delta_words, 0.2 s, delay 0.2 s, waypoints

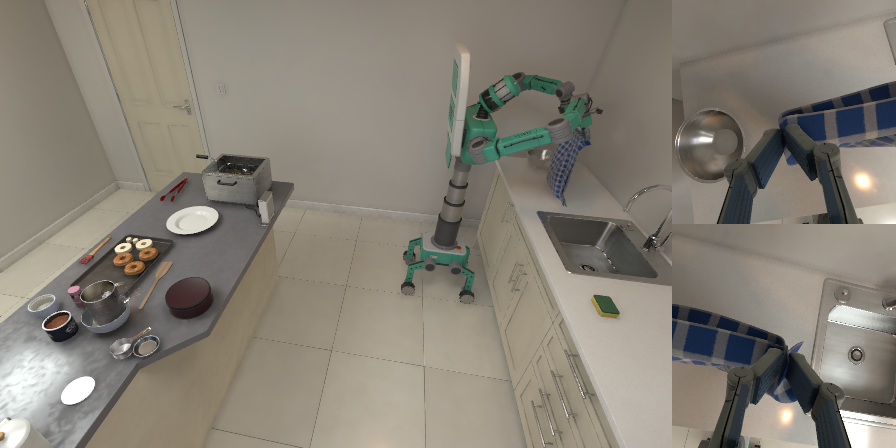R 1380 698 1813, 48 87 -10, -19 -1 -98, 5. L 1425 699 2044, 49 87 -9, -18 0 -98, 4. Base. Camera 1107, 1 58 81, 100 -1 0

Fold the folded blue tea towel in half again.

R left 64 down 43 away 12 tipaway 1 close 5 L left 64 down 43 away 13 tipright 1 open 2 B500500500
